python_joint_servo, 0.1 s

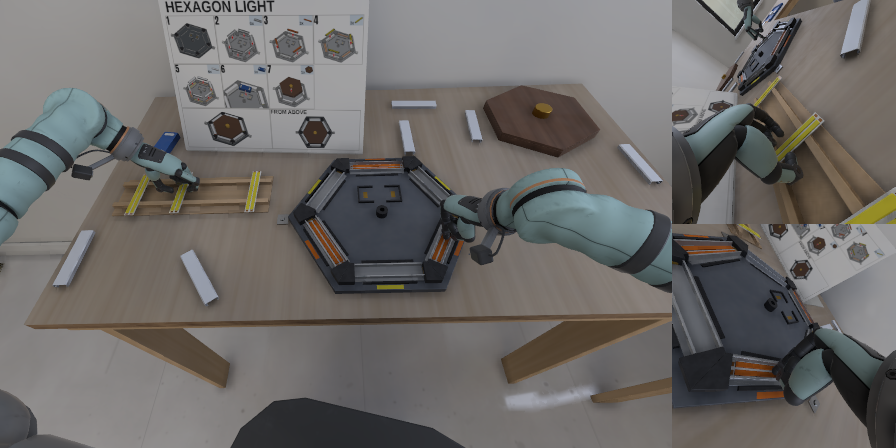R joints 60 54 -58 115 70 -71 57, 486 -99 28, 0 0 -100, 79 61 0, 0, tips 18 37 67, 15 39 104, 5 37 62. L joints 40 66 -23 65 138 -101 -52, 502 437 14, 0 0 -100, -22 98 0, 16, tips 14 -19 91, 14 -59 91, 5 -37 62. Torso joints 229. Base. Head 12 46. Camera 144 18 493, 57 14 -81, 21 -98 -3
right.servo_j([1.041, 0.950, -1.009, 2.013, 1.224, -1.244, 0.989])
right.gripper.move(0.000)
right.move_thumb(0.018, 0.037, 0.067)
right.move_index(0.015, 0.039, 0.104)
right.move_middle(0.005, 0.037, 0.062)
left.servo_j([0.697, 1.160, -0.410, 1.129, 2.410, -1.756, -0.904])
left.gripper.move(0.016)
left.move_thumb(0.014, -0.019, 0.091)
left.move_index(0.014, -0.059, 0.091)
left.move_middle(0.005, -0.037, 0.062)
torso.move(0.229)
base.move(0.000, 0.000, 0.000)
head.move(0.210, 0.802)

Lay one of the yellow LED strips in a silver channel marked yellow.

right.servo_j([1.038, 0.948, -1.012, 2.010, 1.220, -1.242, 0.986])
right.move_thumb(0.018, 0.038, 0.068)
right.move_index(0.014, 0.042, 0.105)
right.move_middle(0.005, 0.036, 0.063)
left.servo_j([0.698, 1.157, -0.411, 1.127, 2.407, -1.755, -0.906])
left.gripper.move(0.017)
left.move_middle(0.006, -0.037, 0.062)
